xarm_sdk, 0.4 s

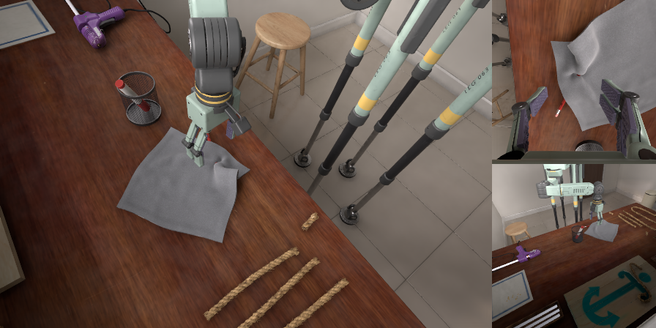R 487 428 804, 0 0 -100, 60 80 0, 86. Camera 409 791 1312, 0 -54 -84, -98 -16 10
arm.set_servo_cartesian([487.3, 428.1, 804.3, 179.8, -0.2, 142.8])
arm.set_gripper_position(612)

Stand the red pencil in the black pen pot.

arm.set_servo_cartesian([487.7, 426.8, 804.3, 179.8, -0.2, 159.3])
arm.set_gripper_position(589)
